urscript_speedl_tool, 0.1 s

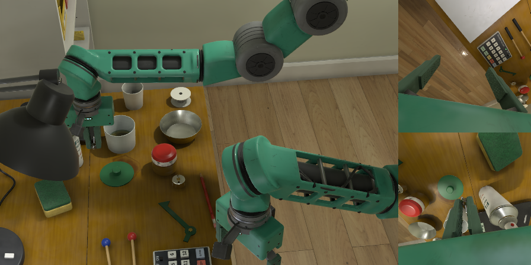R -263 1113 1128, -1 100 0, -100 -1 -7, 11. L 71 952 674, 0 100 0, -65 0 76, 104. Base. Camera 1205, -1 69 73, 100 1 0

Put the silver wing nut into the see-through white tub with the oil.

speedl(in_tool([-0.192, -0.101, 0.004, 0.00, 0.00, 0.00]), a=5) # right
rq_move(255) # right
speedl(in_tool([0.000, 0.000, 0.000, 0.00, 0.00, 0.00]), a=5) # left
rq_move(0) # left
set_base([0.000, 0.000, 0.00])
